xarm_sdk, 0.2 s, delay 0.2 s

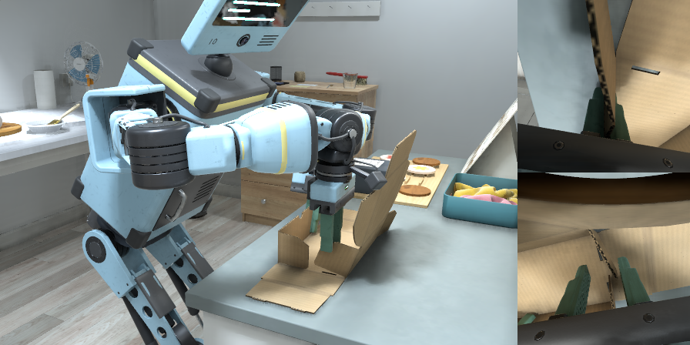R 514 -249 73, 0 0 -100, -2 -100 0, 35. L 409 -67 18, 0 -34 -94, 100 -2 0, 3. Base. Camera 780 -1100 447, -42 87 -27, 90 44 1
right.set_servo_cartesian([513.9, -248.5, 73.4, 179.9, 0.1, -1.4])
right.set_gripper_position(273)
left.set_servo_cartesian([408.8, -67.0, 17.7, 179.8, 20.1, 88.9])
left.set_gripper_position(19)
base.move(0.0, 0.0, 0.0)

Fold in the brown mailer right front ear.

right.set_servo_cartesian([514.2, -247.8, 52.4, 180.0, 0.0, -1.2])
right.set_gripper_position(238)
left.set_servo_cartesian([408.6, -67.3, 13.7, 180.0, 20.1, 88.8])
left.set_gripper_position(4)
